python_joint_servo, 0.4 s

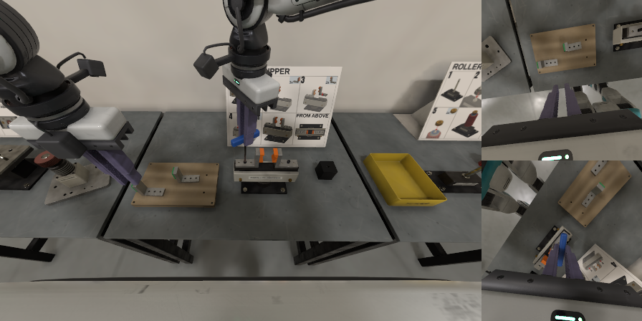R joints 127 8 -119 87 -51 73 123, 451 -14 1068, 1 0 -100, 86 51 1, 15. L joints 99 63 -80 129 -75 101 -113, 334 247 1058, 0 0 -100, -1 -100 0, 16. Torso joints 400. Base. Head 0 52. Camera 145 0 1362, 62 0 -79, 0 -100 0
right.servo_j([2.210, 0.141, -2.082, 1.518, -0.888, 1.273, 2.139])
right.gripper.move(0.015)
left.servo_j([1.730, 1.107, -1.396, 2.252, -1.310, 1.771, -1.974])
left.gripper.move(0.016)
torso.move(0.400)
base.move(0.000, 0.000, 0.000)
head.move(-0.001, 0.908)

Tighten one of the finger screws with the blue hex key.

right.servo_j([2.233, 0.123, -2.115, 1.513, -0.854, 1.258, 2.331])
right.gripper.move(0.013)
left.servo_j([1.730, 1.106, -1.396, 2.252, -1.310, 1.771, -1.973])
head.move(-0.002, 0.906)
